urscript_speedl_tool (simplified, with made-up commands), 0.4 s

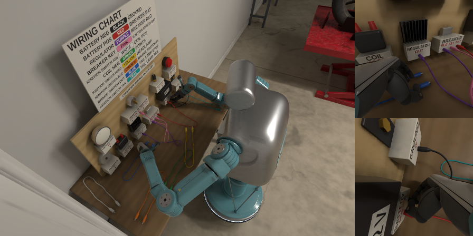R -114 1072 1028, -87 44 -24, 27 82 51, 1, tips 20 35 106, 18 56 109, 6 45 64. L -245 1097 656, 28 82 50, 87 0 -49, 11, tips 18 -29 106, 18 -65 107, 6 -44 74. Base. Camera 1927, -5 78 62, 100 6 0

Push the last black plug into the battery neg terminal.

right: speedl(in_tool([0.014, -0.001, 0.012, 0.00, 0.00, 0.00]), a=5)
right: rq_move(255)
right: set_thumb([0.000, 0.000, 0.000])
right: set_index([0.000, 0.000, 0.000])
right: set_middle([0.000, 0.000, 0.000])
left: speedl(in_tool([0.000, 0.000, 0.000, 0.00, 0.00, 0.00]), a=5)
left: rq_move(228)
left: set_thumb([0.000, 0.000, 0.000])
left: set_index([0.000, 0.000, 0.000])
left: set_middle([0.000, 0.000, 0.000])
set_base([0.000, 0.000, 0.000])
